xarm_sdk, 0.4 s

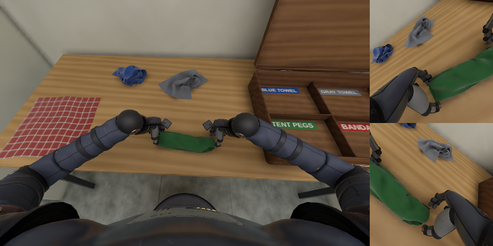R 401 -128 42, -23 12 -97, 97 6 -22, 51, tips 15 14 124, 24 79 125, 7 80 125, -10 40 66, -21 39 60. L 410 110 42, -23 -12 -97, -97 11 21, 51, tips 15 -14 124, 23 -81 125, 6 -79 125, -10 -40 66, -21 -39 60. Base. Head 0 58. Camera 119 0 621, 53 0 -85, 0 -100 0
right.set_servo_cartesian([400.8, -127.8, 41.5, -167.2, -7.6, 91.6])
right.set_gripper_position(448)
right.move_thumb(15.0, 13.8, 124.4)
right.move_index(23.7, 79.2, 125.3)
right.move_middle(6.5, 79.5, 125.3)
right.move_ring(-9.8, 40.2, 65.9)
right.move_little(-20.9, 39.3, 59.9)
left.set_servo_cartesian([410.0, 110.2, 42.0, 167.5, -7.9, -94.8])
left.set_gripper_position(455)
left.move_thumb(15.3, -14.0, 124.3)
left.move_index(23.4, -81.5, 125.5)
left.move_middle(6.5, -79.3, 125.3)
left.move_ring(-9.7, -39.9, 65.9)
left.move_little(-20.9, -38.8, 59.8)
base.move(0.0, 0.0, 0.0)
head.move(0.0, 57.9)

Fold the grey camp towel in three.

right.set_servo_cartesian([400.4, -137.7, 53.5, -169.4, -8.0, 91.9])
right.set_gripper_position(444)
right.move_thumb(14.9, 13.5, 124.3)
right.move_index(24.4, 79.4, 125.2)
right.move_middle(6.5, 79.3, 124.9)
right.move_ring(-9.9, 40.1, 65.8)
right.move_little(-21.1, 39.5, 59.7)
left.set_servo_cartesian([410.2, 120.6, 53.3, 169.4, -7.8, -95.1])
left.set_gripper_position(442)
left.move_thumb(15.4, -14.1, 124.3)
left.move_index(23.7, -79.8, 125.5)
left.move_middle(6.1, -78.4, 125.6)
left.move_ring(-9.7, -39.9, 65.8)
left.move_little(-20.7, -38.6, 59.8)
